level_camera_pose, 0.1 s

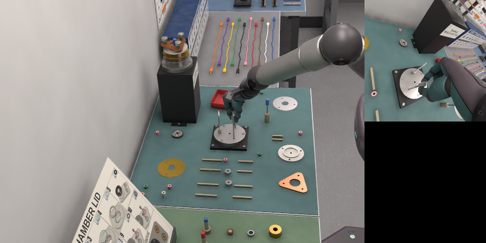R 88 1059 1423, 0 100 0, -59 0 80, 2, tips 15 34 124, 16 56 125, 7 45 62, -10 43 56, -22 42 51. Base. Camera 1180, -5 60 80, 100 8 0
R522765606500600500441500580002t500500500i500500500m500500500r500500500l500500500 B500500500

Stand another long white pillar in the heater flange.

R522766606500600500441500580000t501506498i501494498m500500502r500499501l501499501
